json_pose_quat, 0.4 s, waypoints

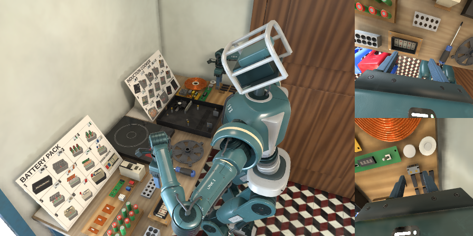R 365 -634 858, 0 0 -100, 0 -100 0, 46. L 312 312 970, 0 -1 -100, 1 -100 1, 80. Base. Camera -62 909 1856, 34 -69 -64, -91 -41 -4
{"right": {"position": [0.365, -0.634, 0.858], "rotation": [0.001, 1.000, -0.001, 0.002], "gripper": 0.046}, "left": {"position": [0.312, 0.312, 0.970], "rotation": [0.003, 1.000, 0.004, 0.000], "gripper": 0.080}, "base": [0.000, 0.000, 0.000]}

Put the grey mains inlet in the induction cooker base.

{"right": {"position": [0.365, -0.634, 0.822], "rotation": [0.001, 1.000, 0.003, 0.002]}}
